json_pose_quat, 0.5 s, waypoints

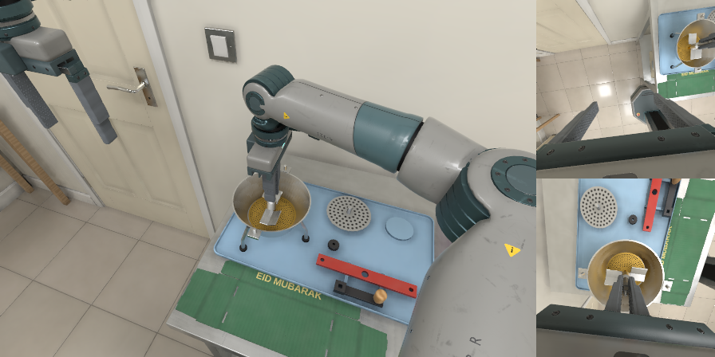R 617 -29 156, 1 0 -100, -100 2 -1, 13. L 495 297 354, 0 0 -100, 0 -100 0, 128. Base. Camera 223 -172 666, 63 24 -74, 34 -94 -2
{"right": {"position": [0.617, -0.029, 0.156], "rotation": [0.002, -0.701, 0.713, -0.003], "gripper": 0.013}, "left": {"position": [0.495, 0.297, 0.354], "rotation": [0.001, 1.000, 0.000, -0.001], "gripper": 0.128}, "base": [0.000, 0.000, 0.000]}

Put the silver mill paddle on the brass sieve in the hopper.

{"right": {"position": [0.617, -0.029, 0.142], "gripper": 0.000}}
